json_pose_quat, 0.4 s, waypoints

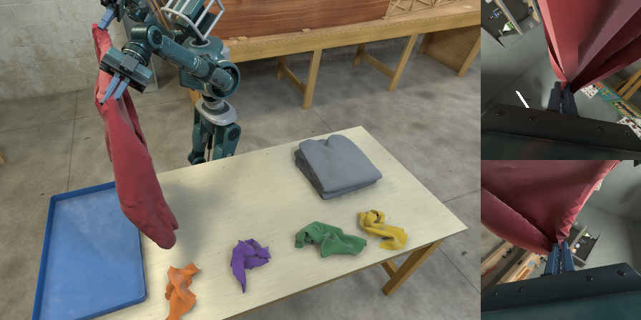R 479 156 1575, 77 42 -47, 6 69 72, 4. L 609 601 1562, 77 51 -38, -63 50 -59, 4. Base. Camera 701 1246 1938, -42 -58 -70, -81 59 0
{"right": {"position": [0.479, 0.156, 1.575], "rotation": [0.385, 0.191, 0.835, 0.342], "gripper": 0.004}, "left": {"position": [0.609, 0.601, 1.562], "rotation": [0.555, -0.497, 0.666, -0.032], "gripper": 0.004}, "base": [0.000, 0.000, 0.000]}

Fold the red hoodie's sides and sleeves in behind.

{"right": {"position": [0.478, 0.154, 1.576], "rotation": [0.386, 0.191, 0.835, 0.343], "gripper": 0.000}, "left": {"position": [0.608, 0.602, 1.563], "rotation": [0.558, -0.497, 0.664, -0.030], "gripper": 0.001}}
